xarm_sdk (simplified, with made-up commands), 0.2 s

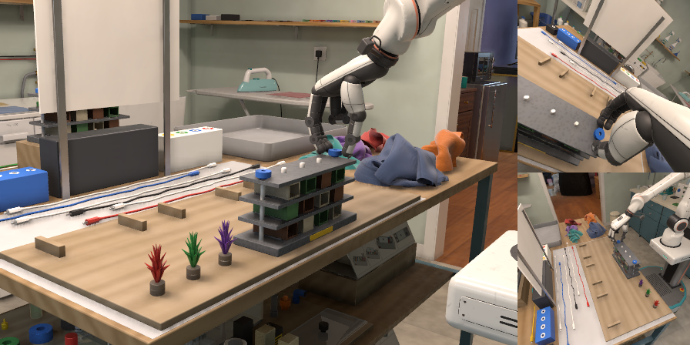R 522 -70 1014, 0 -1 -100, 99 -11 0, 35, tips 21 38 177, 34 94 178, 9 95 177, -14 57 94, -31 55 85. Base. Camera -74 975 1233, 59 -78 -23, -79 -61 3
arm.set_servo_cartesian([521.7, -70.1, 1014.3, -179.8, 0.7, 83.8])
arm.set_gripper_position(218)
arm.move_thumb(21.2, 38.1, 177.1)
arm.move_index(33.6, 94.0, 178.0)
arm.move_middle(8.8, 94.6, 177.4)
arm.move_ring(-13.8, 56.9, 93.9)
arm.move_little(-30.6, 55.5, 84.7)
base.move(0.0, 0.0, 0.0)

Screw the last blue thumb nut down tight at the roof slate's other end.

arm.set_servo_cartesian([522.0, -70.6, 1013.8, -179.9, 0.3, 91.3])
arm.set_gripper_position(220)
arm.move_thumb(21.0, 38.2, 177.1)
arm.move_middle(8.7, 94.8, 177.4)
arm.move_little(-30.3, 55.5, 84.8)
